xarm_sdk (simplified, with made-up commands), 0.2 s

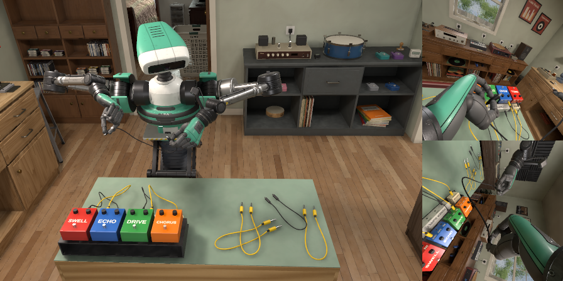R 497 -135 377, 81 -13 -57, 16 99 0, 0, tips 15 36 124, 16 57 126, 7 45 62, -10 43 56, -22 42 51. L 504 88 327, 6 -85 -53, -100 -8 2, 0, tips 18 -36 106, 19 -56 108, 7 -45 62, -10 -43 56, -22 -42 51. Base. Camera 1556 307 992, -85 -6 -53, -5 100 -3
right.set_servo_cartesian([496.5, -135.3, 376.9, 180.0, 55.1, 170.6])
right.set_gripper_position(0)
right.move_thumb(15.1, 36.3, 123.9)
right.move_index(15.9, 56.6, 125.6)
right.move_middle(6.8, 44.9, 62.4)
right.move_ring(-10.4, 42.5, 55.6)
right.move_little(-22.1, 42.0, 50.7)
left.set_servo_cartesian([503.7, 87.6, 327.2, 177.7, -58.1, -83.4])
left.set_gripper_position(0)
left.move_thumb(18.4, -36.0, 106.3)
left.move_index(18.9, -56.0, 107.6)
left.move_middle(6.5, -45.4, 62.4)
left.move_ring(-10.4, -43.1, 55.8)
left.move_little(-21.9, -41.7, 50.9)
base.move(0.0, 0.0, 0.0)

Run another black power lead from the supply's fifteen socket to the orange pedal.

right.set_servo_cartesian([497.8, -130.5, 338.7, 179.6, 54.6, 172.2])
right.move_thumb(16.6, 43.3, 122.4)
right.move_index(17.4, 47.1, 122.6)
right.move_middle(6.8, 44.9, 62.2)
right.move_ring(-10.4, 43.5, 55.6)
right.move_little(-21.4, 41.1, 51.3)
left.set_servo_cartesian([505.2, 82.9, 313.6, 175.4, -50.5, -73.1])
left.move_thumb(18.9, -43.8, 102.4)
left.move_index(20.6, -48.9, 103.5)
left.move_middle(6.6, -45.5, 62.3)
left.move_ring(-10.6, -43.3, 55.4)
left.move_little(-21.5, -41.8, 51.0)
